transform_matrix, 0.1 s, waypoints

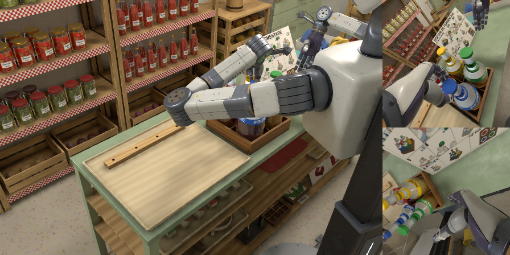R 576 -223 269, -58 75 -33, 37 -13 -92, 96, tips 15 -12 123, 21 106 124, 4 106 125, -13 107 122, -28 104 102. L 449 85 290, 0 -9 -100, -94 34 -3, 38, tips 14 -19 124, 24 -73 126, 5 -71 125, -10 -44 56, -22 -42 51. Base. Camera -550 753 963, 74 -30 -61, -37 -93 0
right matrix: 0.732 0.365 -0.575 0.576 0.652 -0.132 0.746 -0.223 0.197 -0.921 -0.335 0.269; gripper: 0.096; thumb: 0.015 -0.012 0.123; index: 0.021 0.106 0.124; middle: 0.004 0.106 0.125; ring: -0.013 0.107 0.122; little: -0.028 0.104 0.102
left matrix: -0.337 -0.942 -0.003 0.449 -0.938 0.336 -0.086 0.085 0.082 -0.026 -0.996 0.290; gripper: 0.038; thumb: 0.014 -0.019 0.124; index: 0.024 -0.073 0.126; middle: 0.005 -0.071 0.125; ring: -0.010 -0.044 0.056; little: -0.022 -0.042 0.051
base: 0.000 0.000 0.000

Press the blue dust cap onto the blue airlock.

right matrix: 0.732 0.365 -0.575 0.577 0.653 -0.133 0.746 -0.222 0.196 -0.922 -0.335 0.269
left matrix: -0.337 -0.942 -0.003 0.449 -0.938 0.336 -0.085 0.086 0.081 -0.026 -0.996 0.285; gripper: 0.023; thumb: 0.016 -0.046 0.117; index: 0.022 -0.056 0.121; middle: 0.006 -0.060 0.121; ring: -0.011 -0.043 0.055
